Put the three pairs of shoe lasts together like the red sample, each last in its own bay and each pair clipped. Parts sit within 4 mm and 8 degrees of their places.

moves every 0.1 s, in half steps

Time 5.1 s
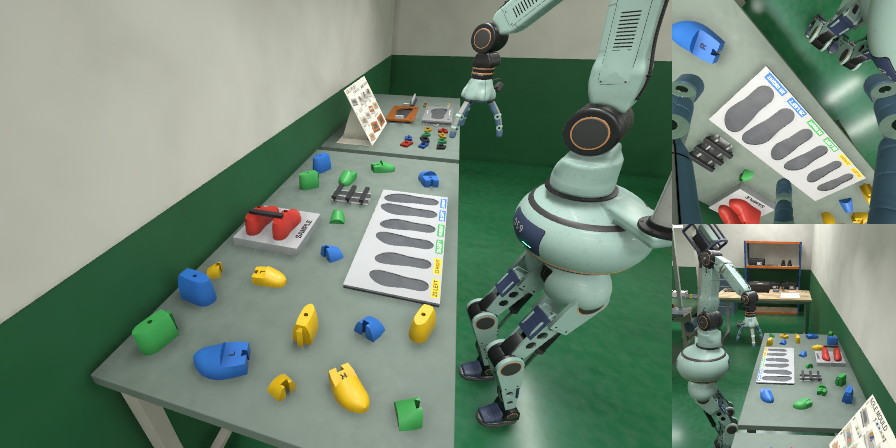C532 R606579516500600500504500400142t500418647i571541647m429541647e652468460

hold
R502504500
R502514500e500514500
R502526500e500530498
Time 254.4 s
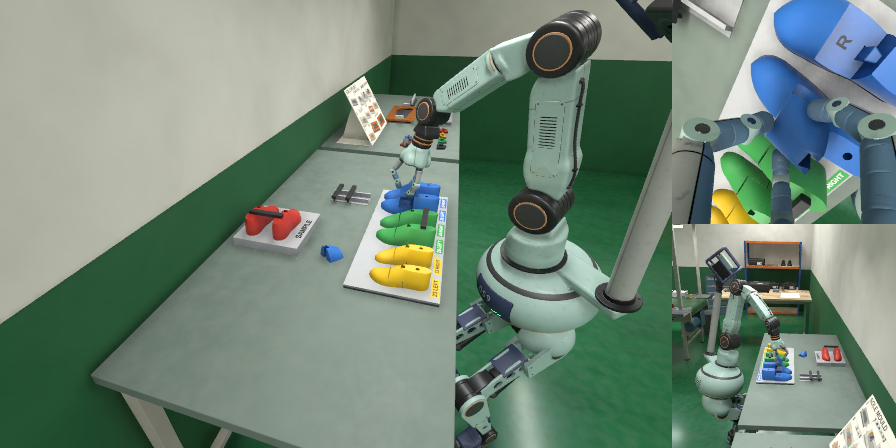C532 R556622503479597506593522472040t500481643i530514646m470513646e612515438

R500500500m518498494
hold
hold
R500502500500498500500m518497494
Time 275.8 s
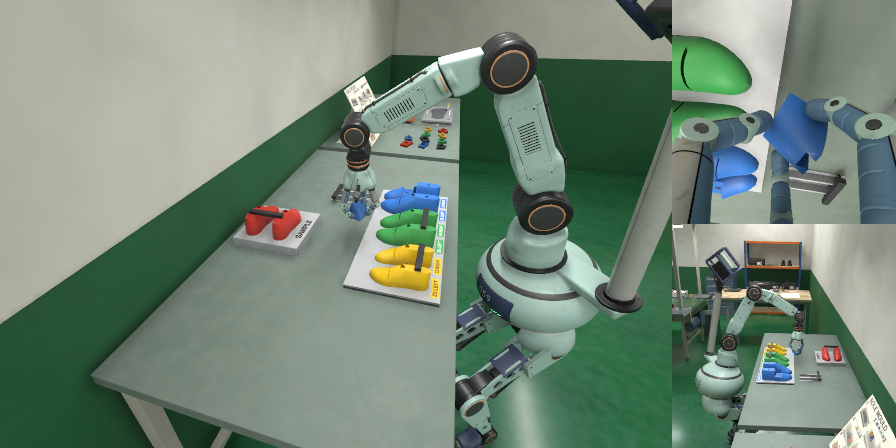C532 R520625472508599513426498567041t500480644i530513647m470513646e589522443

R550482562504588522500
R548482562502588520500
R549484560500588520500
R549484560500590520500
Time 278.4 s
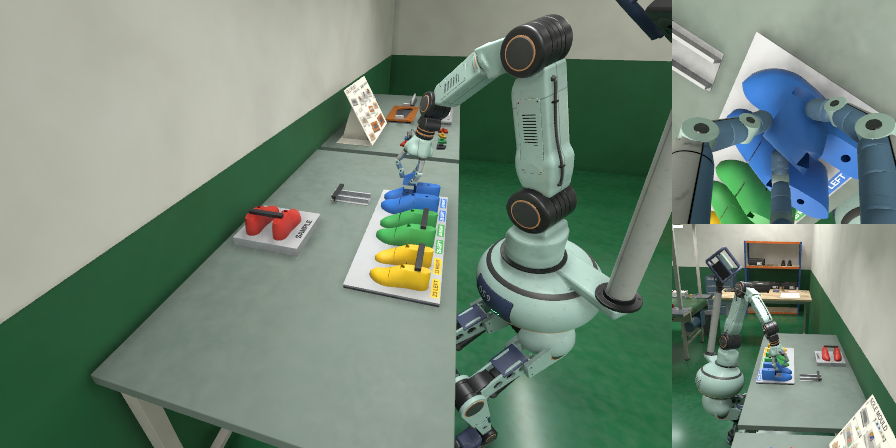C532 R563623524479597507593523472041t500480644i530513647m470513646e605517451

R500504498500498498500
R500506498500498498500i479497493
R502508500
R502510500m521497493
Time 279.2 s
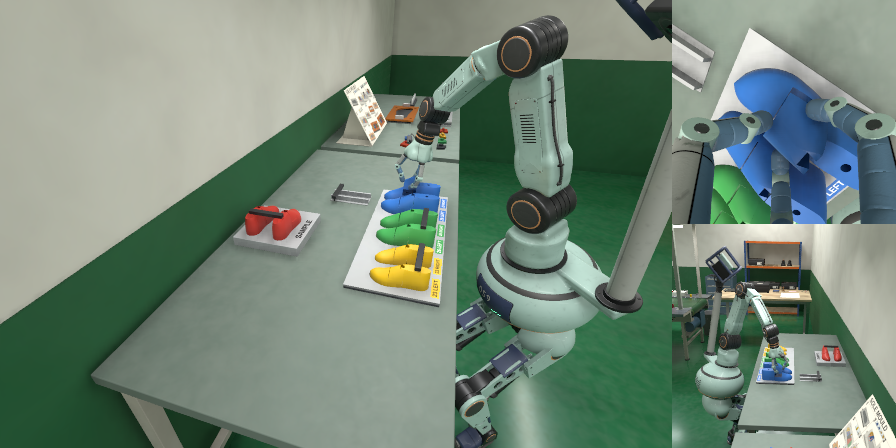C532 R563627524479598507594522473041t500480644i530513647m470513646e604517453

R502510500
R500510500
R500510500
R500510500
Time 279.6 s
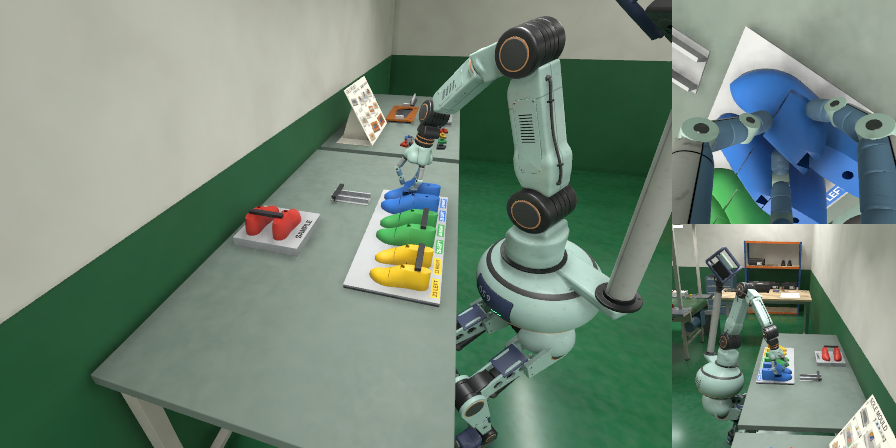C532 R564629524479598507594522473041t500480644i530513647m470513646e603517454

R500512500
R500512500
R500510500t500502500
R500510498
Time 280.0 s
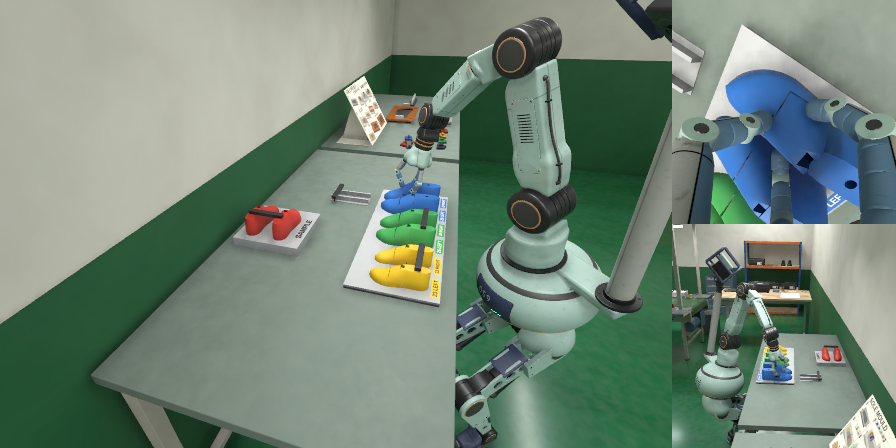C532 R563632524479598507594522473041t500480644i530513647m470513646e603518455

R500508498
R500506500t500502499
R500500500
hold
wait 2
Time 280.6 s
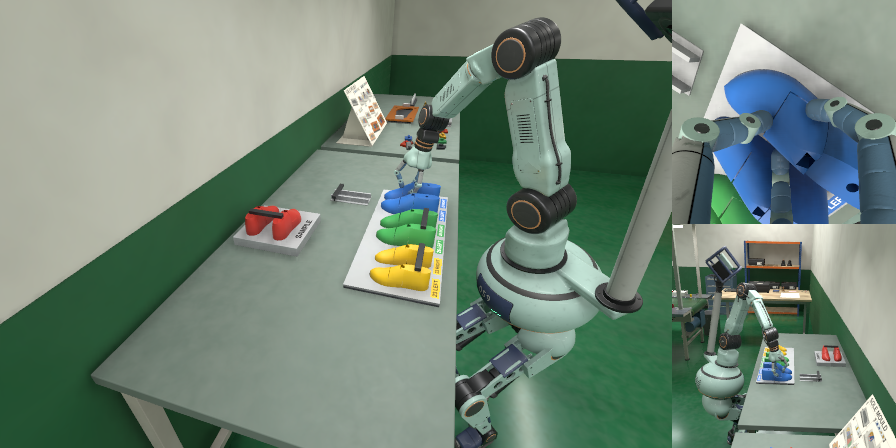C532 R563632524479598507594522473041t500480644i530513647m470513646e602518456

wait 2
Rt500501500i486496496m514496496
Ri496499499m505499499
Rt500499500i501501500m499501500
Rt500497500i503502500m497502500
Rt500493500i504503500m496503500
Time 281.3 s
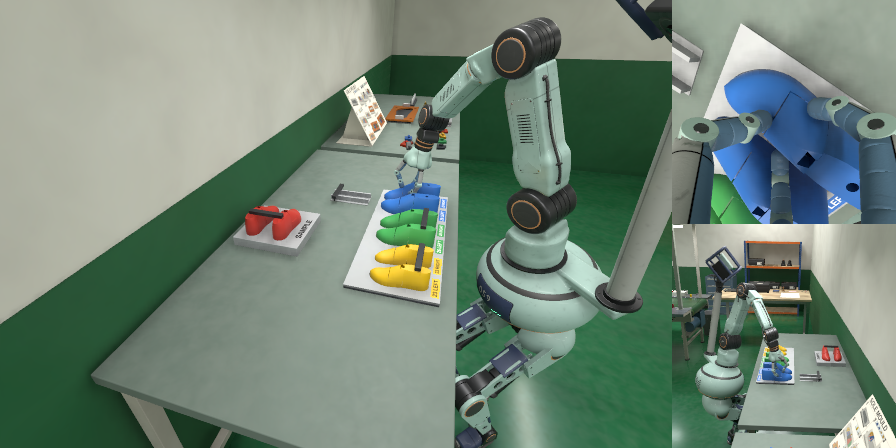C532 R563632524479598507594522473044t500479644i532514647m468514647e602518456

Rt500480502i508507500m492508500
Rt500483502i504506500m496506500
Ri501504500m499504500
hold
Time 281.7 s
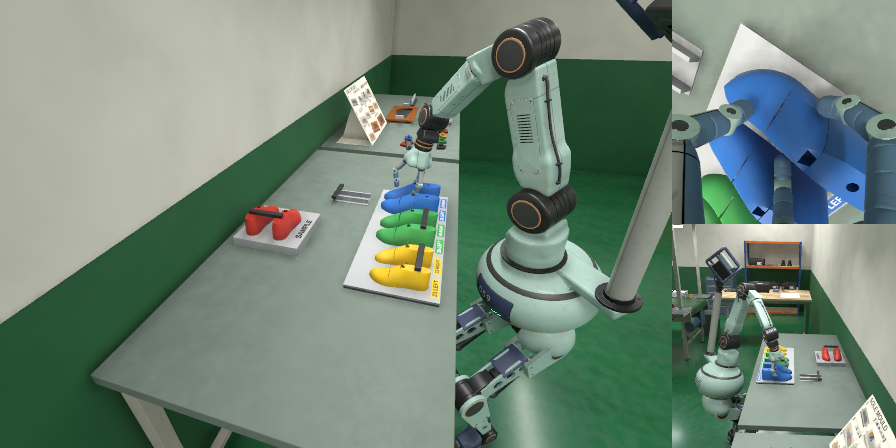C532 R563632524479598507594522473066t500461646i537520647m463520647e602518456

hold
R500496500i499500500m501500500
R500484500
R498470500t500501500i498499500m502499500
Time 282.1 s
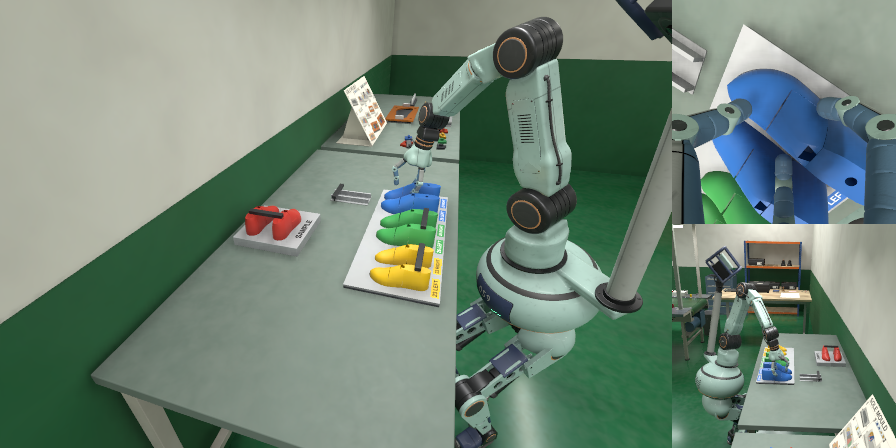C532 R563630524479598507594522473066t500460646i536520647m464520647e603518455

R492454501500500498500t500500501i499500500m501500500
R482450502t500501500i499500500m501500500
R457462508498500496500t500505499i494497499m506497499
R431482512497500492500t500506500i495498500m505497500
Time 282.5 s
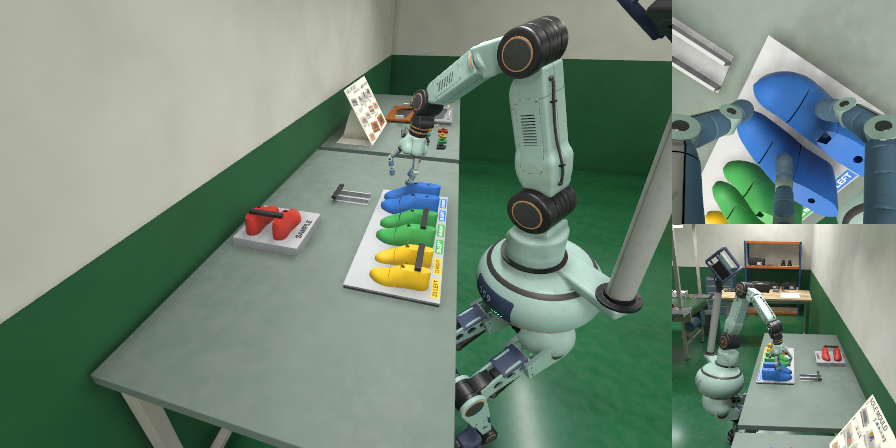C532 R557621525482598506594519472059t500463646i533519646m467519646e604517452

R403498515495500490500i495498500
R387508516495502490500t500502500i497498500m503498500
R385518518497502490500t500507498i491494497m509495497
R387526518497500490500t500505500i496497500m504498500
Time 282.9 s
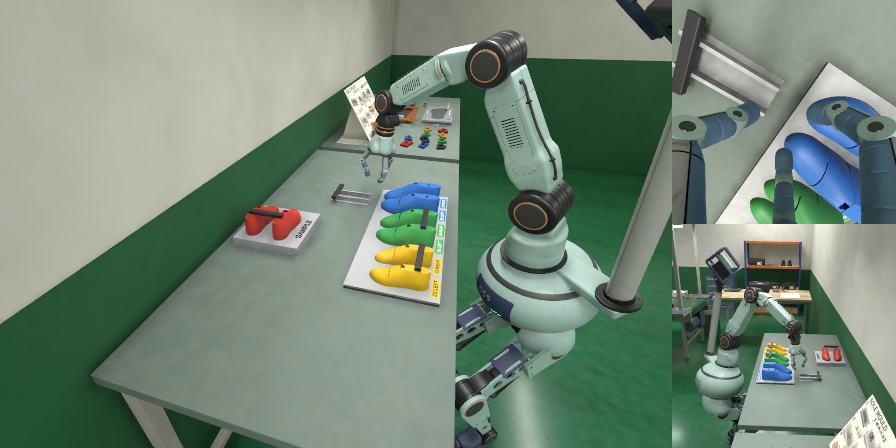C532 R533623529491600504595510471044t500469646i526515645m474515645e591524463

R385528518495500490500t500500501i500500501m500500501
R387528518495502492500t500502500i497498500m503498500
R395530517497502492500t500500501i500501500m499500500
R409530514497500494500t500505498i495497498m505497498
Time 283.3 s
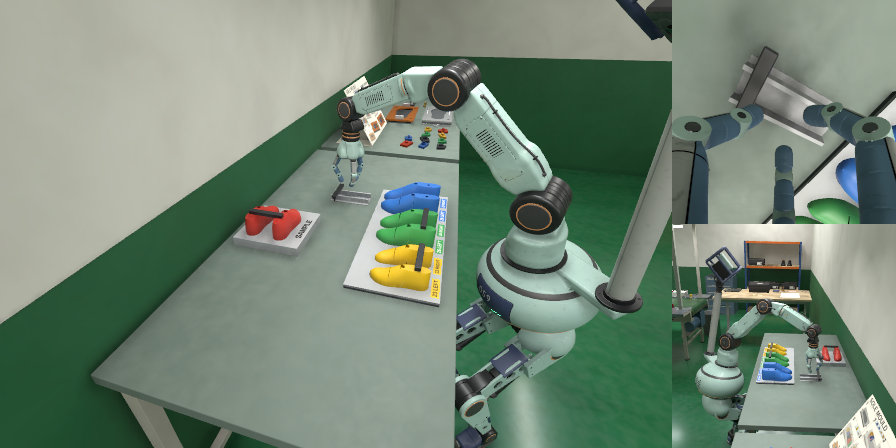C532 R509630532499600501595501470042t500471647i525514646m475514646e574539475

R439528511500500496500t500501500i499500500m501500500
R466522507500500498500i501500501m500500501
R486512501
hold
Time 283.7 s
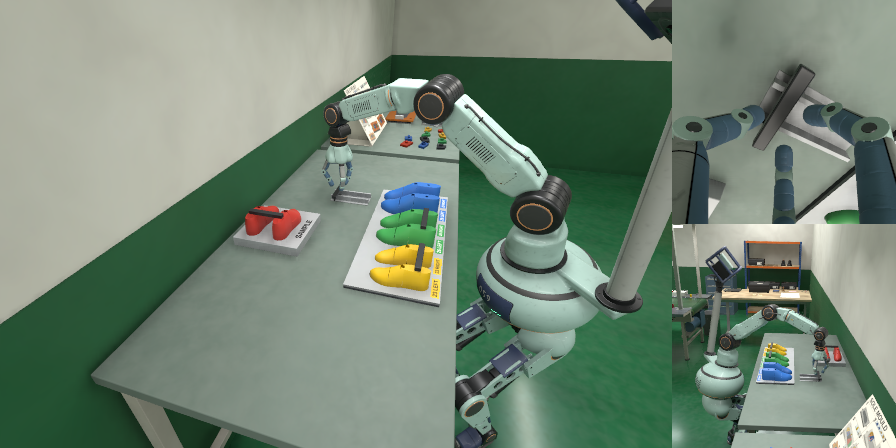C532 R503633534501600500595499470041t500472646i525514647m475514647e567549479

Rt500499500
hold
R500502502
R500512502
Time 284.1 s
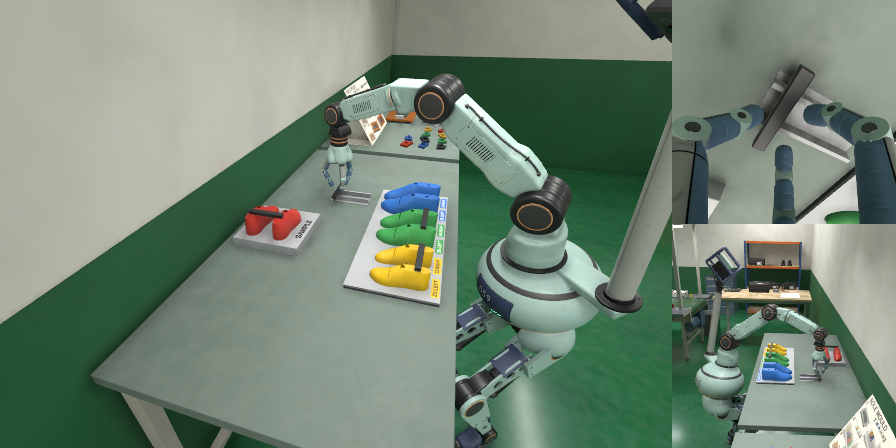C532 R503634534500600500595500470042t500471646i525514647m475514647e567549479

R500522500
R500526500
R500522500
R500512500500500502500
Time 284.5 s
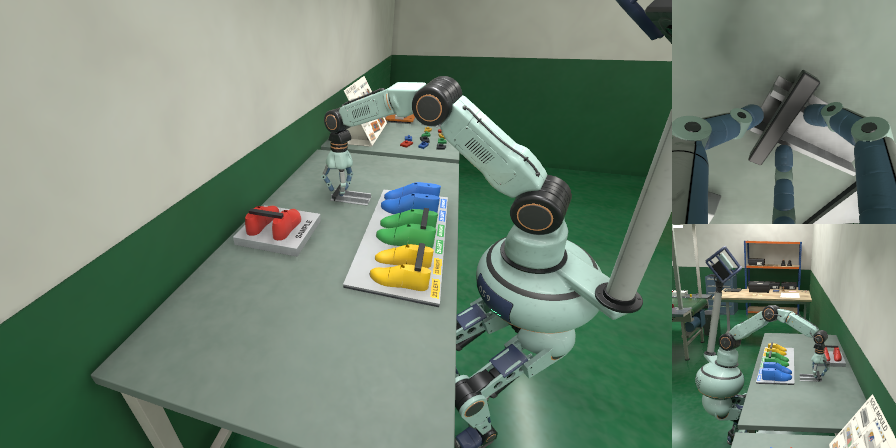C532 R503639534500600500595500470042t500471646i525514647m475514647e566550480

hold
R500502500
Rt500506500i494497500m506497500
Rt500511500i489494500m510494500
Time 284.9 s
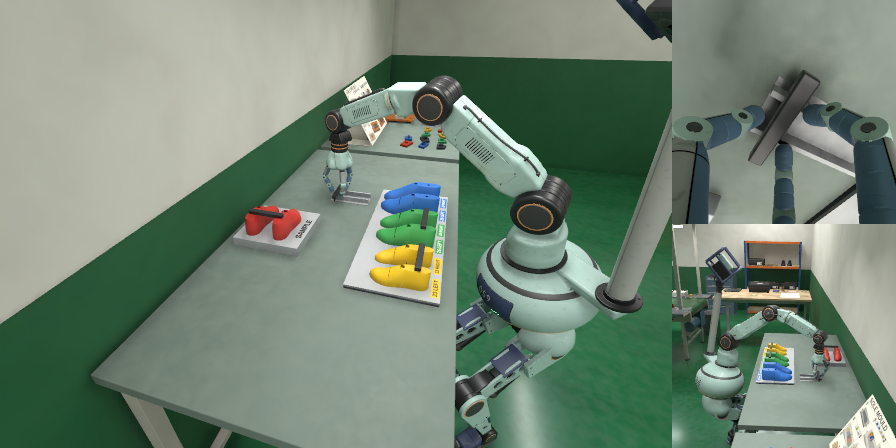C532 R503639534499600500595501470036t500474646i523513647m477513647e566550480

Rt500511500m511494500
Rt500506500i495498500m505497500
R498500500t500503498i495497497m505497497
Rt500507496i491494494m508494494
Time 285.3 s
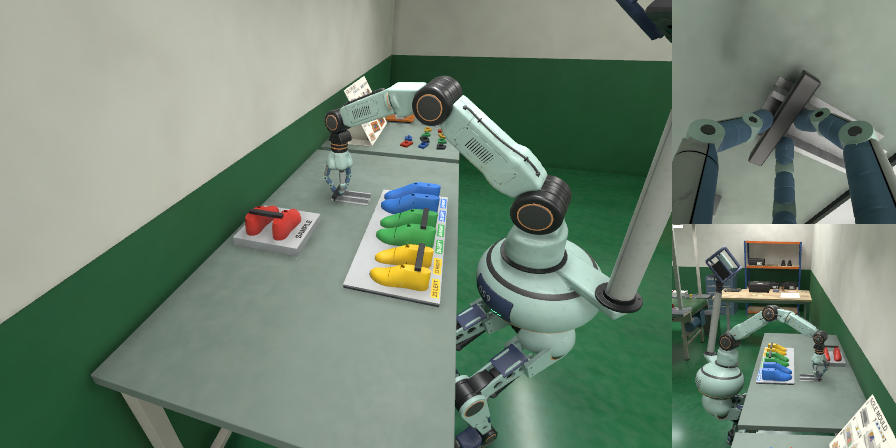C532 R502639534499600500595501470020t500480646i515509646m485509646e566550480

R500500500t500510495i489492493m511492493
Ri492493495m508494495
Rt500511495i496494497m505494497
Rt500510496i493494496m507494496
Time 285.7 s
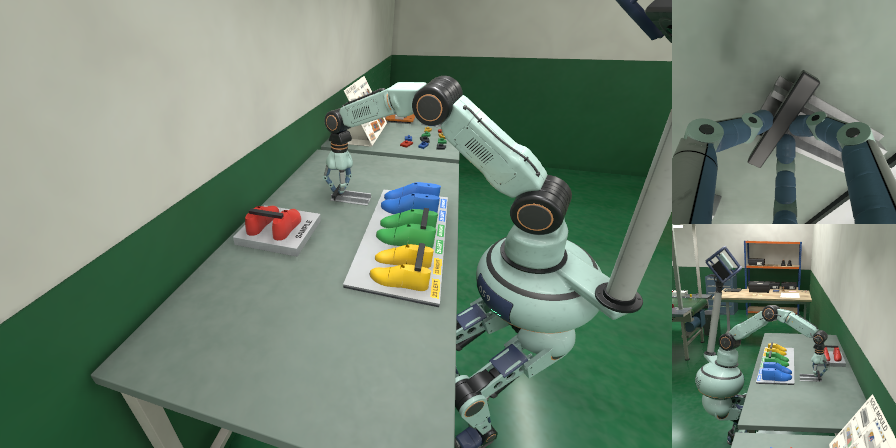C532 R503639534499600500595501470014t500481646i510508643m490508643e566550480

hold
R500496500
R500484500
R502468498500496500500
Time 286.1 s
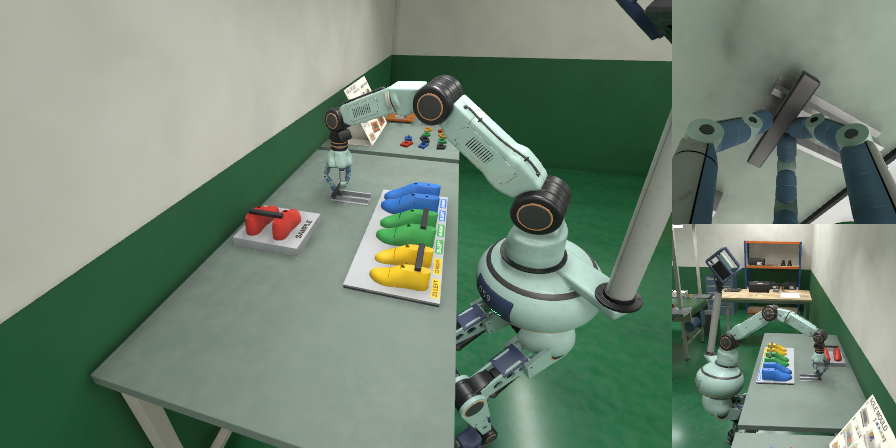C532 R503636534499600500596501471012t500481646i508508643m492508643e566549480

R512454495500486500500
R523450492500472500500
R541460486500448498500
R559470481500428498500
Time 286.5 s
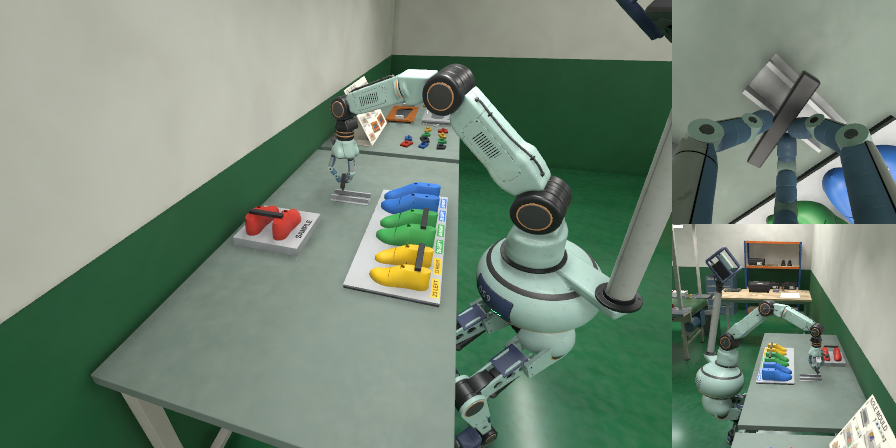C532 R509627531500600500600500501012t500481646i508508643m492508643e571542476

R568476478500416500500
R572476478500410500500
R572478476500406498500
R574478475500406498500
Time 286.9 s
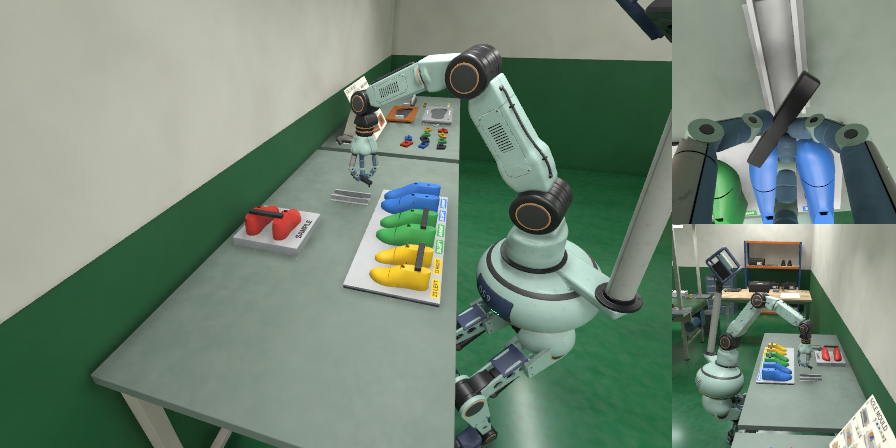C532 R525622526499600500577501563012t500481646i508508643m492508643e582531468

R574480475500406498500
R576480475500406498500
R574480475498408498500
R574480475498408498500
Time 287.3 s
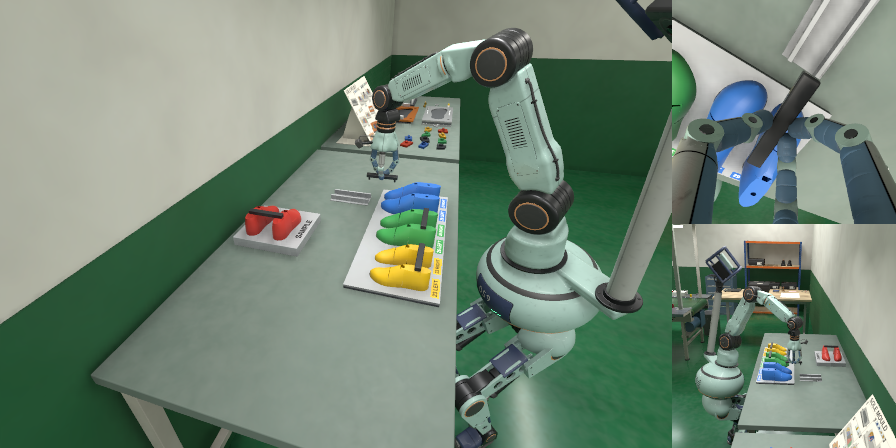C532 R541618520499600500518500598012t500481646i508508643m492508643e592523460

R576484475500406498500
R576488475500406498500
R576488475500406498500
R574490477500408498500
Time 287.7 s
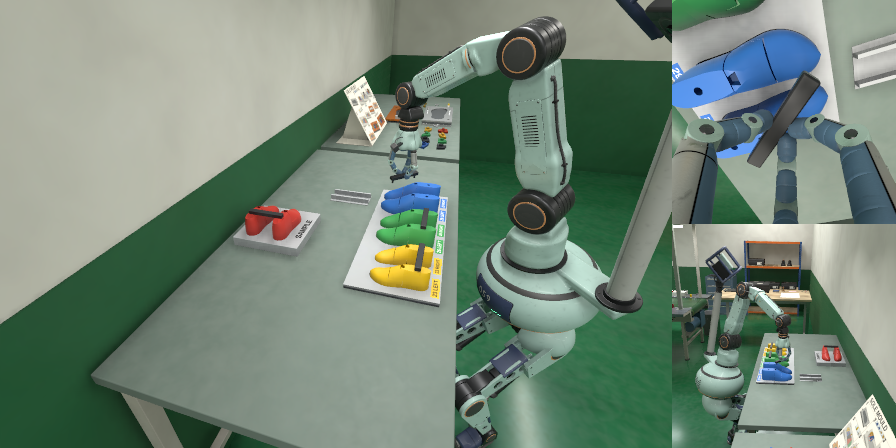C532 R558615514499600500449500586012t500481646i508508643m492508643e602517450

R574490477500408498500
R572494476498410498500
R562502478498422498500
R547514486500440498500
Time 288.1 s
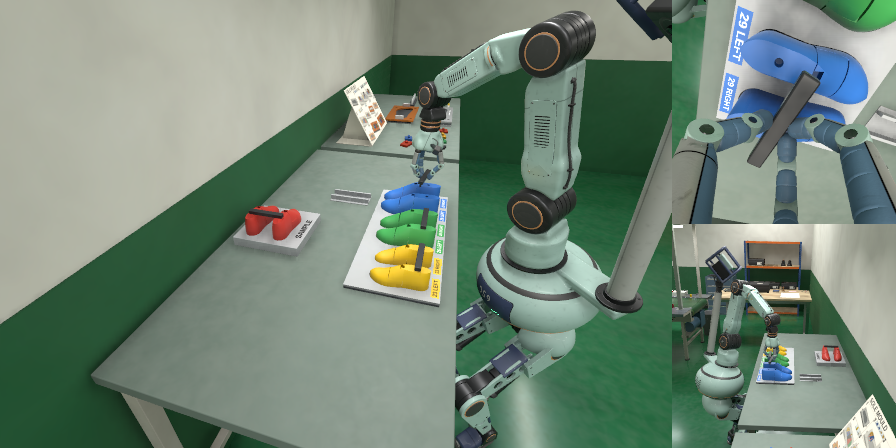C532 R573615509500600499409500540012t500481646i508508643m492508643e610515441

R527524492500464498500
R512526495500484498500
R504516500
hold
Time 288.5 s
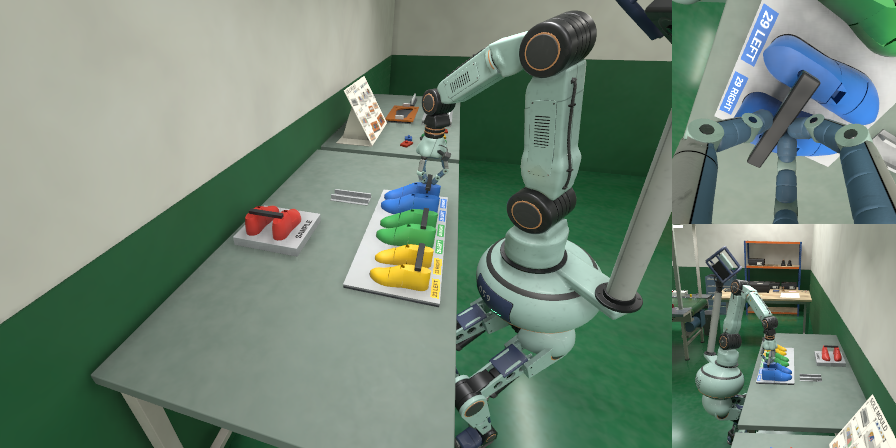C532 R576619508500600499404501529012t500481646i508508643m492508643e610515441

R500500500
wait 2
R498500500
R498502498500498500500
R498506498
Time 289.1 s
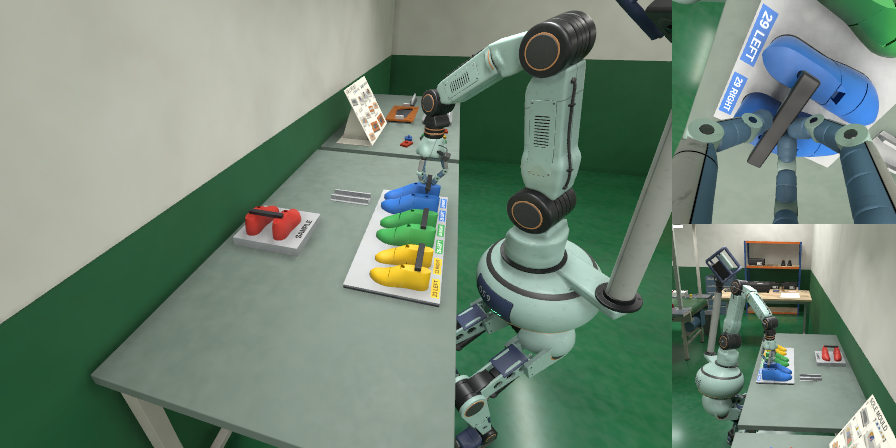C532 R575619508501600499404501528012t500481646i508508643m492508643e610515441

R500508498
R500508498
R500510500
R500510500
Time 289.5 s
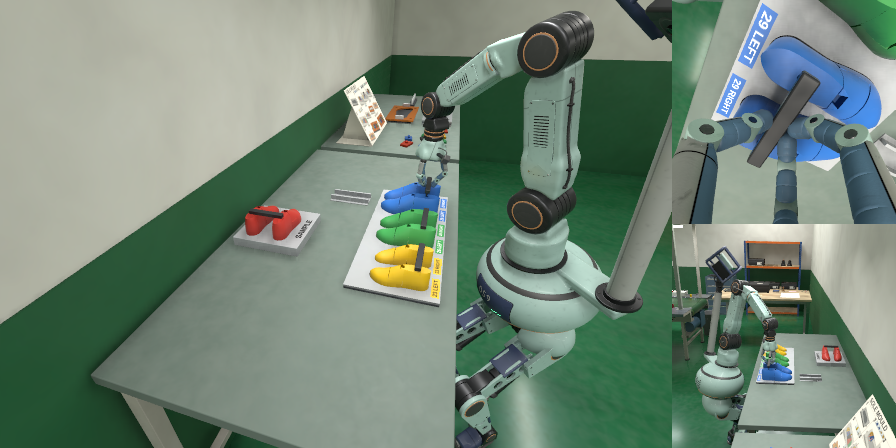C532 R575622508501600499404501528012t500481646i508508643m492508643e610515442

R500510498
R500510498
R500510500
R498508500
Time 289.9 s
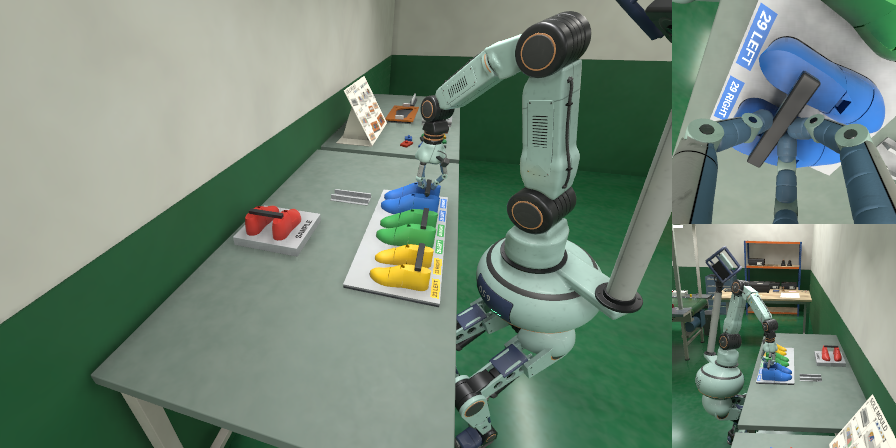C532 R575624508501600499404501528011t500481646i508508643m492508643e609515443

R498508500
hold
R500504500
hold
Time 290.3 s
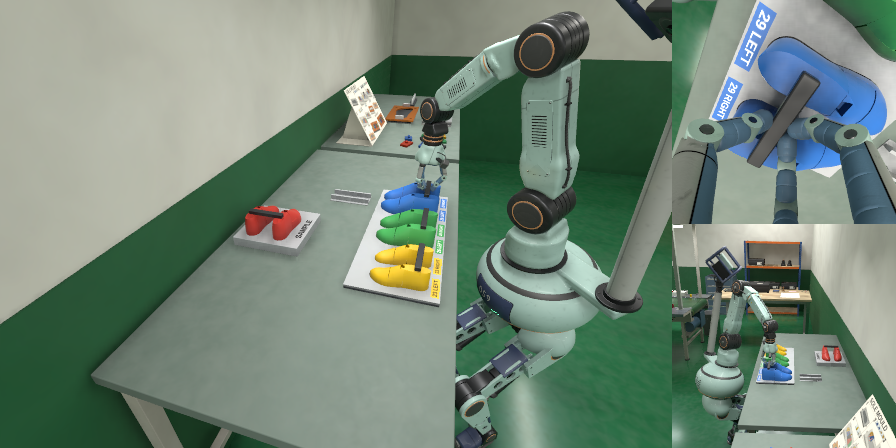C532 R575625508501600499404501528011t500481646i508508643m492508643e609515444

R500500500
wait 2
Rt500507497i497496498m503496498
Rt500502499i499499499m501499499
Rt500499500i501501500m499501500
Rt500497500i503502500m497502500
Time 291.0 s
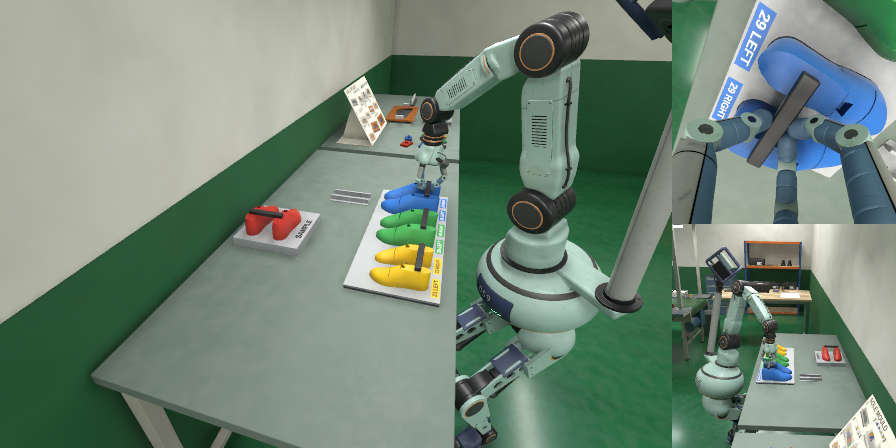C532 R575625508501600499404501528013t500479646i508509643m492509643e609515444

Rt500496500i504502500m496502500
hold
Rt500499500i506502502m494502502
Ri507502503m493502503
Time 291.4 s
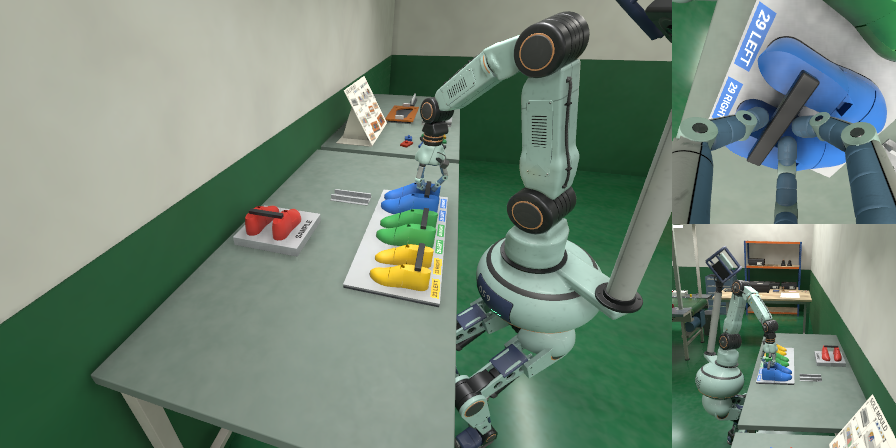C532 R575625508501600499404501528021t500476646i512511643m488511643e609515443

R500498500t500499500i508502503m492502503
R500486500i506501502m494501502
R502470502t500497500i507502501m494502501
R510448501m495502501
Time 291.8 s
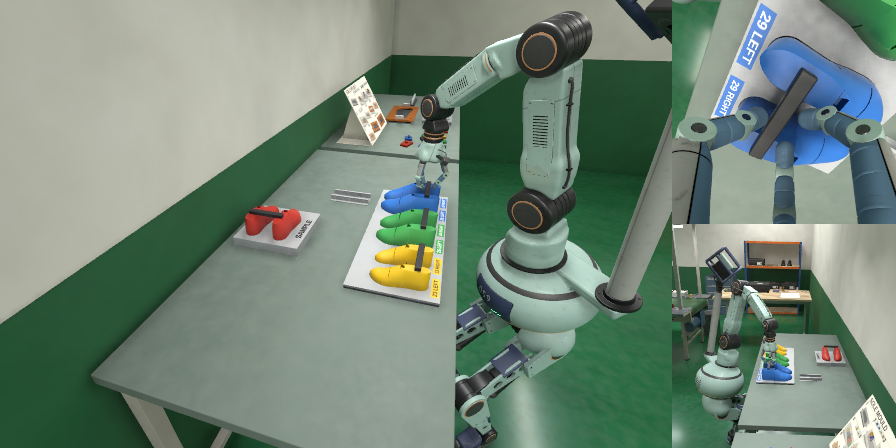C532 R575621508500600500404501528032t500475646i520512646m480512646e610515442

R522432504t500493500i507504500m493504500
R541430508t500492500i508504500m492504500
R555434511
R563436513t500490500i510505500m490505500
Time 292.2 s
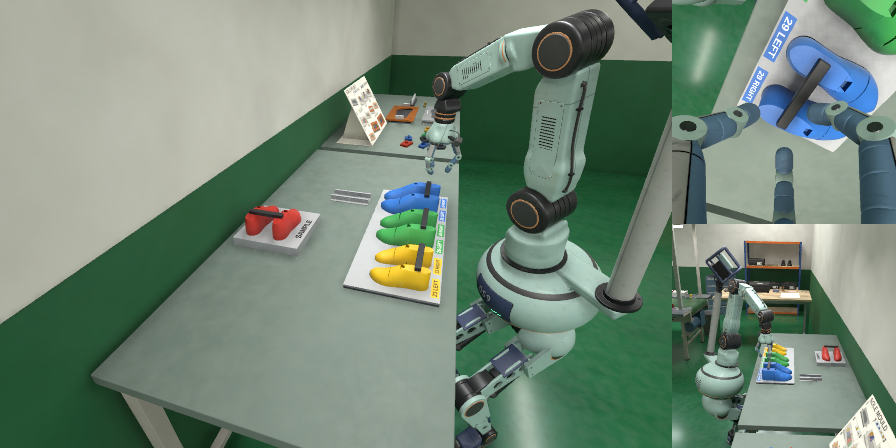C532 R583606509500600500404500528050t500467646i529516646m472517646e614514434

R563438513t500493500i506504500m494504500
R563442513t500493500i507504500m493504500
R559446513t500496500
R543460510
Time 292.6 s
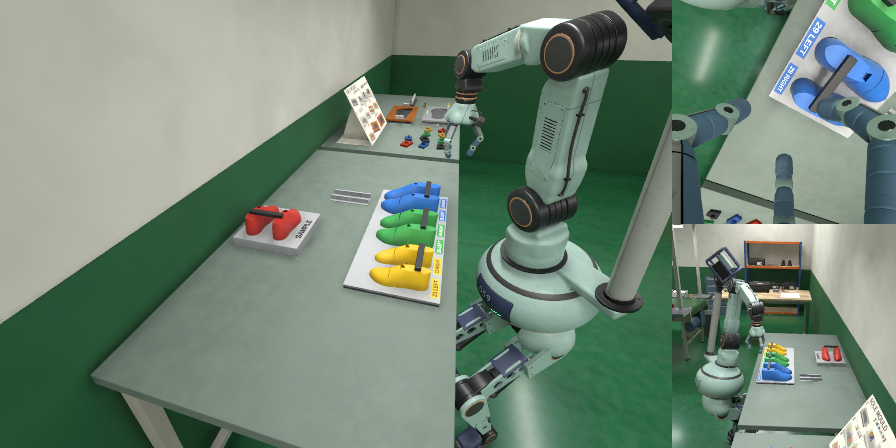C532 R597593512500600500404500528067t500458646i536521646m464521646e615515429

R527476508
R510490505
R502498502
R500500500
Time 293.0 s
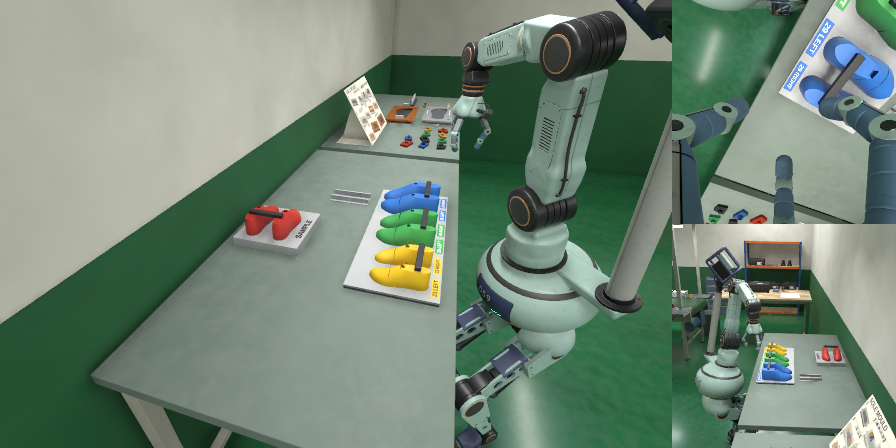C532 R600590513500600499404500528069t500457646i537521646m463521646e615515429

hold
hold
hold
hold
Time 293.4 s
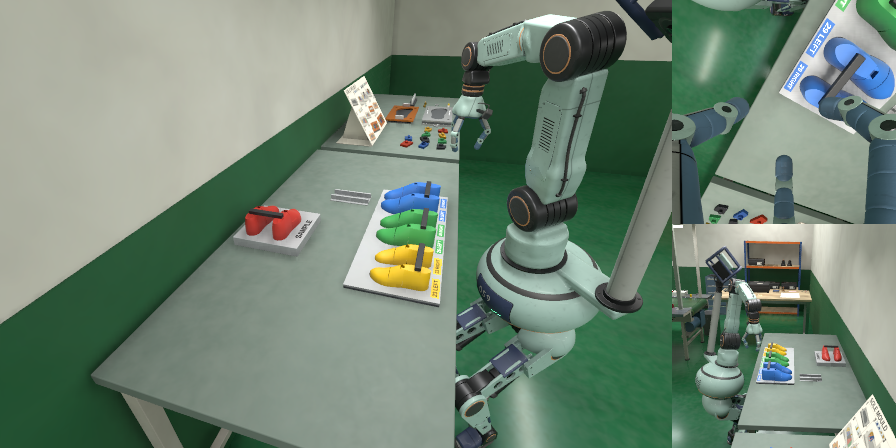C532 R600590513500600499404501528069t500457646i537521646m463521646e615515429

hold
hold
hold
hold
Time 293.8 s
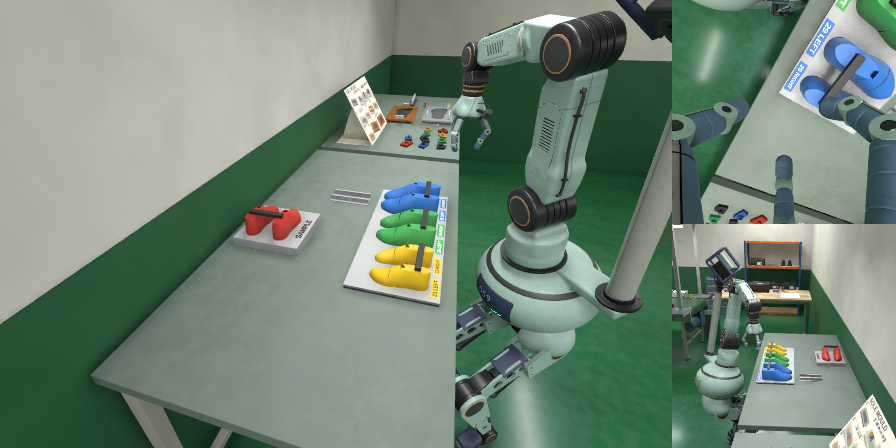C532 R600590513501600499404501528069t500457646i537521646m463521646e615515429

done
